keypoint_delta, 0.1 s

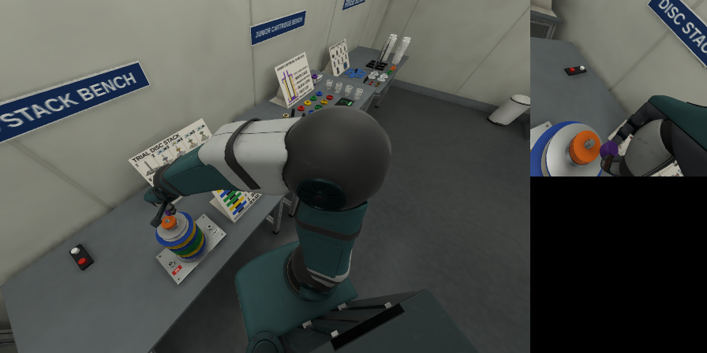R -319 528 273, 0 100 0, -92 0 39, 7, tips 15 31 124, 16 62 125, 7 45 63. Base. Camera 850, 0 79 62, 100 0 0

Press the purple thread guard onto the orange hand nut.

R490500490491500503504500497t501512496i502489496m500500500 B500500500
